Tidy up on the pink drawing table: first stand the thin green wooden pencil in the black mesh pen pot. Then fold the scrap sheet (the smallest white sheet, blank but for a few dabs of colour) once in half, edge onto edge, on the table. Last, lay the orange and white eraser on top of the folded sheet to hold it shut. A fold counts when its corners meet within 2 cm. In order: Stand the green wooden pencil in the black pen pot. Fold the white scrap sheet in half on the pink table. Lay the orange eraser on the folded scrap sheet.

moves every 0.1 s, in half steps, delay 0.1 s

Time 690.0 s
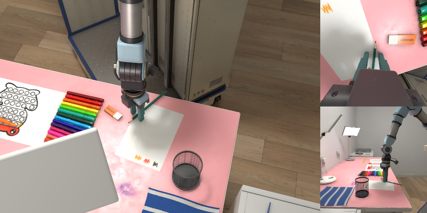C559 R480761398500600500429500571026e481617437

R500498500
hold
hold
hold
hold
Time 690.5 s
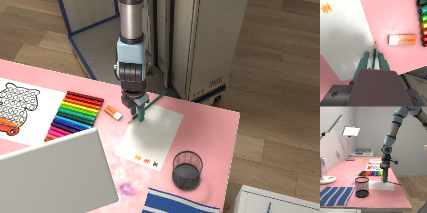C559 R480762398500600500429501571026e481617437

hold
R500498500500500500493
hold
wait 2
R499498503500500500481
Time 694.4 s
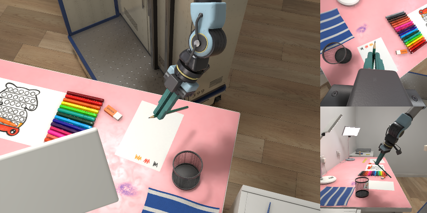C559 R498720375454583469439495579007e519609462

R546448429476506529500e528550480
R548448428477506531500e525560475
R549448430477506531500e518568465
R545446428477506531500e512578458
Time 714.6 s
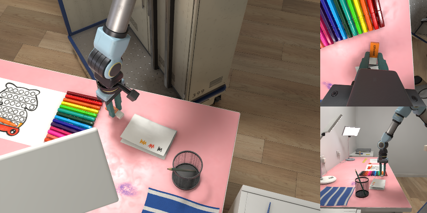C559 R465753397500600500560500580021e491616440

R585488436500480500500
R588500434498480501500
R582502438498480501500
R556512458500486500500
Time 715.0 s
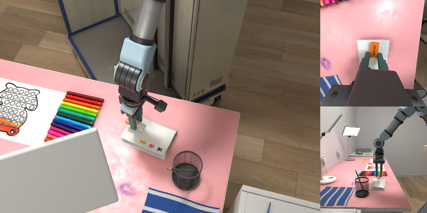C559 R483750383499600500548500588021e503621442

R527520479499492498500
R510516494
hold
R500498500
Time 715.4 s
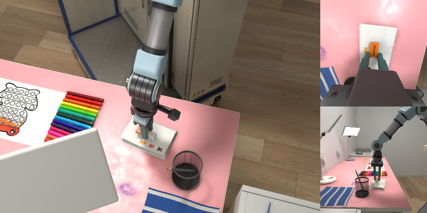C559 R489754379500600500543500590021e506627440

hold
R500500500
R498510501
R498522501
R498528501
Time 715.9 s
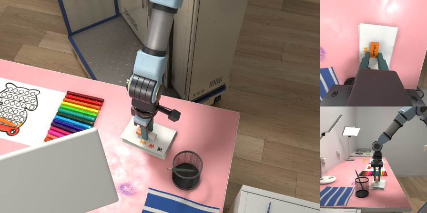C559 R489755379500600500543500590021e506627440

R500526500500500500512
R500516500
R500504500
hold
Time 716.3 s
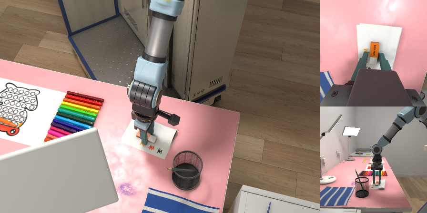C559 R489760378500600500543500590033e506631438

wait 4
R498498501
hold
hold
hold
R499482503e507490507
R499462503500500500540e506478513
R500432500500500500540e505458523
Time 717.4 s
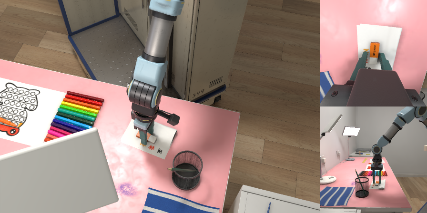C559 R489759379500600500543500590033e506630438

R498410501500500500540e503444531
R500398500500500500538
R500402500
R498424501
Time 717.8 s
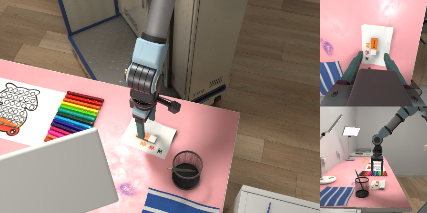C559 R489742379500600500543500590060e507619444

R498450501
R498476501
hold
hold
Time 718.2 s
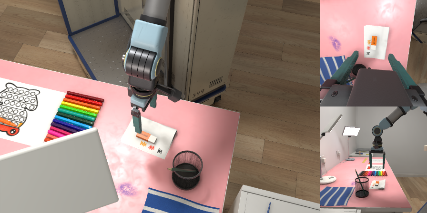C559 R489730379500600500543500590080e506613449

hold
hold
hold
hold
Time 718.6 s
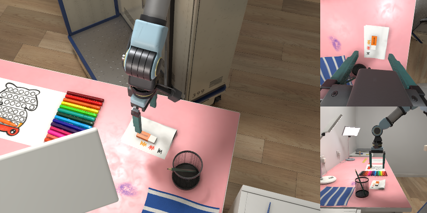C559 R489730379500600500543500590080e506613448

hold
hold
hold
hold
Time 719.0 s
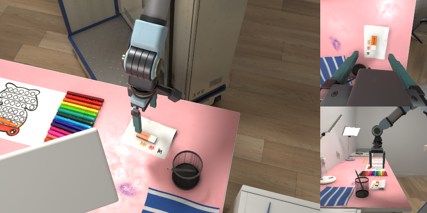C559 R489730379500600500543500590080e506613448

done
